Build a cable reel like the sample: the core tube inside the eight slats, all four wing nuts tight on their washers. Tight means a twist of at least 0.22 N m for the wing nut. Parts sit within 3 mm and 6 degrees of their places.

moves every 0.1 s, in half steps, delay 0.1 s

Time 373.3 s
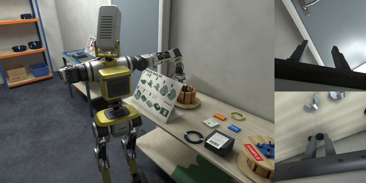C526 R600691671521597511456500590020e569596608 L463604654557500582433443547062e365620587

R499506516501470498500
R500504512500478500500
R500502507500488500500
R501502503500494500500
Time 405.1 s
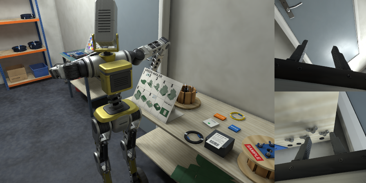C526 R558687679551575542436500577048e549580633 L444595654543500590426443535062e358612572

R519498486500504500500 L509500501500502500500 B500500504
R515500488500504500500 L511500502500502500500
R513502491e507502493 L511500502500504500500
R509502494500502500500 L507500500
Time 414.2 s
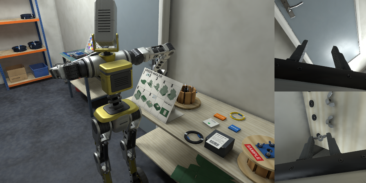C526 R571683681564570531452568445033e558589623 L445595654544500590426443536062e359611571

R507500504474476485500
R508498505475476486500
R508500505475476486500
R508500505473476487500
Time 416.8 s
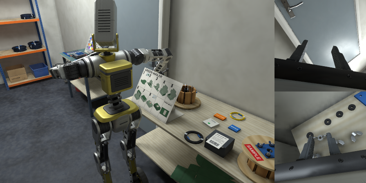C526 R578690686571567523531500405033e555601626 L445595654544500590426443536062e359611571

R500512500
R500512500
R500510500
hold
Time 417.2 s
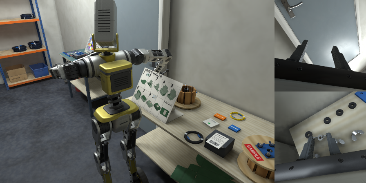C526 R578693685571567523531500405033e554602626 L445595654544500590426443536062e359611571

R499502502
hold
hold
R500500500
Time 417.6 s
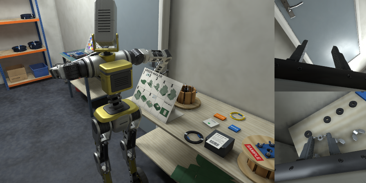C526 R578693686571567523531500405033e554603627 L445595654544500590426443536062e359611571

hold
R500500500500500500514
R500500500500500500511
hold
hold
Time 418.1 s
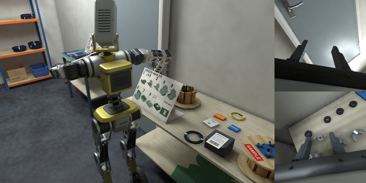C526 R578693686571567523531500405044e554603627 L445595654544500590426443536062e359611571

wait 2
R500496500
R500490500
R500484500
R498480499500498500500
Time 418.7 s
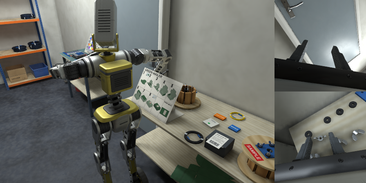C526 R578692685571567523531500405044e554602626 L445595654544500590426443536062e359611571

R493478500498494499500
R489480502498490499500
R480488506500484500500
R474494507500478500500
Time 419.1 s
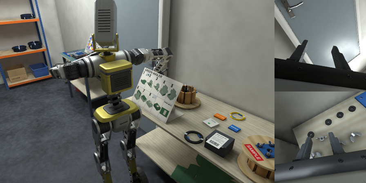C526 R576688686570567526535500406044e555599626 L445595654544500590426443536062e359611571

R468500505500474500500
R467500507500474500500
R470500507500476500500
R473502504500478500500
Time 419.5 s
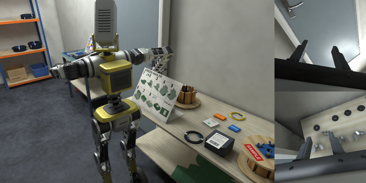C526 R570687687564567538551500414044e556596625 L445595654544500590426443536062e359611571

R479504503500484500500
R487502501500490500500
R493500500
hold
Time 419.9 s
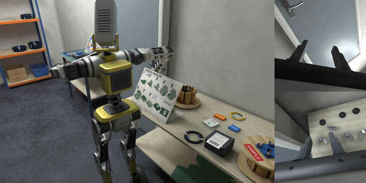C526 R565688688559567545561500421044e557595625 L445595654544500590426443536062e359611571

hold
hold
R502504501
R501508503
R500514500499498502500
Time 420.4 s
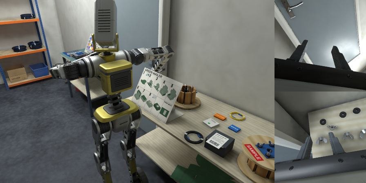C526 R565688688559567546561500421044e557595625 L445595654544500590426443536062e359611571

R500518500
R500520500
R499520502
R501514503502500501500
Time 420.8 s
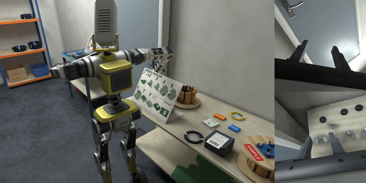C526 R565691688558567546562500422044e556597625 L445595654544500590426443536062e359611571

R500510500
hold
R502502501
hold
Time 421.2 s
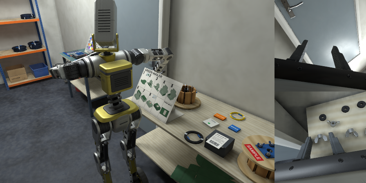C526 R565694688558567546562501422044e556599625 L445595654544500590426443536062e359611571

hold
hold
R500500500500500500460
R500500500500500500460
R500500500500500500460
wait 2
